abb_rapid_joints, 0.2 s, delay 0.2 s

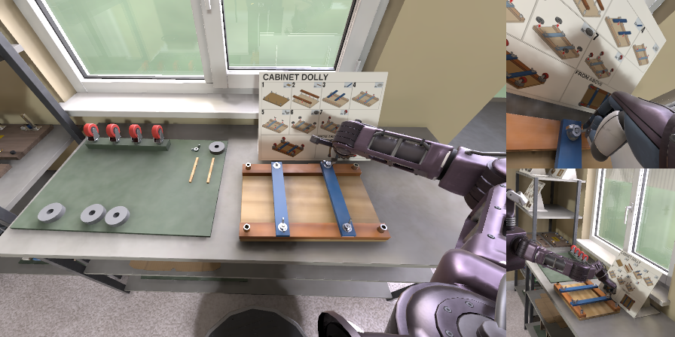R joints 68 71 -83 102 42 -73 87, 501 -396 72, 0 0 -100, 71 -71 0, 0, tips 18 37 68, 14 42 105, 5 37 63, -8 34 56, -18 33 50. Torso joints 581. Base. Head -15 49. Camera 127 -23 559, 63 -17 -75, -26 -97 0
MoveAbsJ [68.0,70.8,-82.6,102.1,41.9,-73.0,86.7], vmax, fine, tool0;
g_MoveTo 0.0;
Set_thumb [17.6,37.0,67.6];
Set_index [14.1,41.9,105.1];
Set_middle [4.8,36.7,62.7];
Set_ring [-8.4,33.7,55.6];
Set_little [-18.4,33.0,50.2];
Set_torso [581.2];
Set_base [0.0,0.0,0.0];
Set_head [-15.0,48.9];

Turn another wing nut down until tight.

MoveAbsJ [67.4,72.2,-82.6,105.4,41.4,-74.1,88.2], vmax, fine, tool0;
Set_thumb [18.0,37.0,67.4];
Set_index [12.5,47.9,106.0];
Set_middle [4.8,36.7,62.6];
Set_ring [-8.6,33.6,55.4];
Set_little [-18.4,32.5,50.3];
Set_base [-0.3,-0.1,0.0];
Set_head [-14.9,48.9];
